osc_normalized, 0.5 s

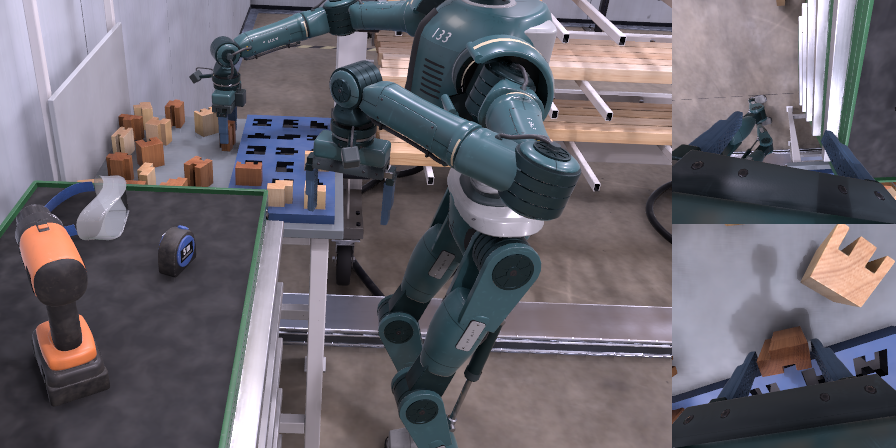R 541 -373 41, 0 0 -100, -20 -98 0, 72. L 300 340 233, 0 0 -100, 94 -34 0, 110. Base. Camera 408 1358 825, -7 -85 -52, -100 6 4

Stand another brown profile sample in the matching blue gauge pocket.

[0.004, -0.003, 0.002, 0.000, 0.000, 0.000, -0.14, 0.000, 0.000, 0.000, 0.000, 0.000, 0.000, -1.00, 0.000, 0.000, 0.000]
